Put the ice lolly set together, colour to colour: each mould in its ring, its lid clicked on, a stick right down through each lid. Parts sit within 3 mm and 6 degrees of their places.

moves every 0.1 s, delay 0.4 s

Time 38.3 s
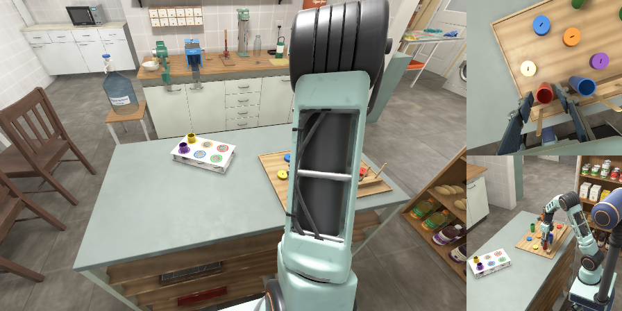C542 R562642378498600509599500515056e528517312

hold
hold
hold
hold
hold
hold
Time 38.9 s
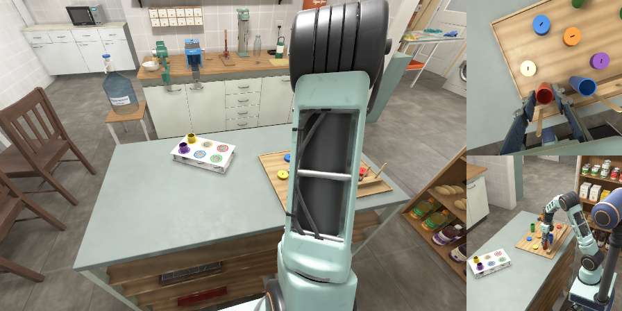C542 R562642378498600509599500515037e528517312

R497489502
R491478506
R478474514
R466478522e481500499
R459483528
R456487529
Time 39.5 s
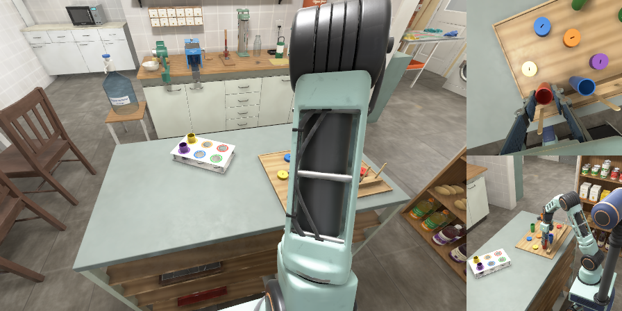C542 R561639379498600509599500515037e528517311

R458490528500501500500
R457491528
R457492529
R457493529
R456495529
